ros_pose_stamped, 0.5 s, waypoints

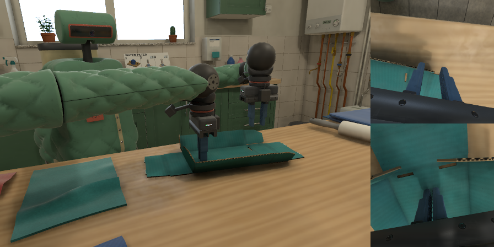R 648 44 15, 0 0 -100, -85 53 0, 4. L 677 282 65, 0 -1 -100, 53 85 0, 29. Base. Camera 1061 -415 295, -69 66 -29, 70 72 -3
right_pose: {position: {x: 0.6480, y: 0.0440, z: 0.0147}, orientation: {x: -0.487, y: 0.874, z: 0.001, w: 0.002}}
right_gripper: {position: 0.0044}
left_pose: {position: {x: 0.6772, y: 0.2820, z: 0.0650}, orientation: {x: 0.276, y: 0.961, z: -0.003, w: 0.002}}
left_gripper: {position: 0.0285}
base: {forward: 0.0000, left: 0.0000, turn_left: 0.000}

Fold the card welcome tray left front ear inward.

right_pose: {position: {x: 0.6480, y: 0.0423, z: 0.0019}, orientation: {x: -0.486, y: 0.874, z: 0.000, w: -0.001}}
right_gripper: {position: 0.0072}
left_pose: {position: {x: 0.7130, y: 0.2627, z: 0.0181}, orientation: {x: 0.276, y: 0.961, z: -0.001, w: 0.000}}
base: {forward: -0.0001, left: 0.0001, turn_left: 0.001}
